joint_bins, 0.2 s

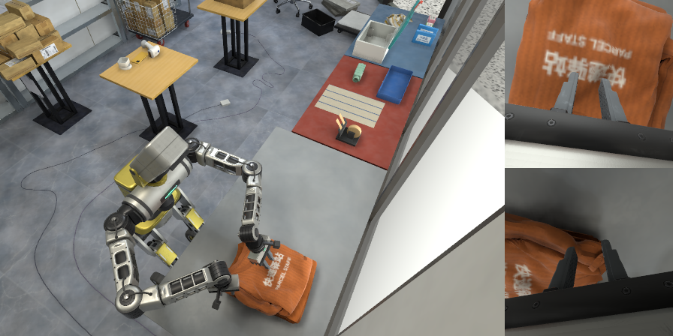R joints 95 40 -91 93 -89 90 109, 494 -178 144, 7 1 -100, -83 -55 -6, 35. L joints 90 10 -88 75 -116 83 71, 577 10 142, 44 4 -89, 9 -100 0, 30. Torso joints 344. Base. Camera 745 -428 1391, -30 52 -80, 86 51 1

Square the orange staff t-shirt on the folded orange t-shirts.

130 127 129 130 127 130 105 81 131 135 132 137 137 137 127 70 128 128 128 128
